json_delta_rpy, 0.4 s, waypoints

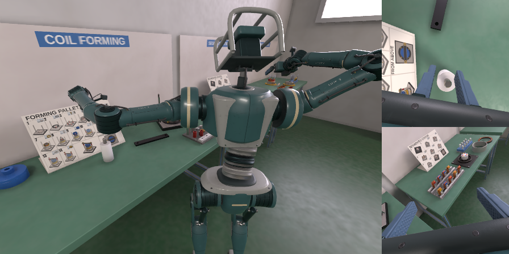R 403 -321 445, 89 0 -47, 1 -100 0, 110. L 155 643 192, 25 -33 -91, -83 -55 -3, 35. Base. Camera -680 226 599, 90 -3 -43, -2 -100 2

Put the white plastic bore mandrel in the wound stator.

{"right": {"position": {"x": 0.0, "y": 0.1, "z": -0.2}}, "left": {"position": {"x": -32.0, "y": 20.4, "z": -11.2}, "rotation": {"roll": -1.3, "pitch": 0.3, "yaw": 4.3}}, "base": {"forward": 0.1, "left": -0.1, "turn_left": 0.0}}
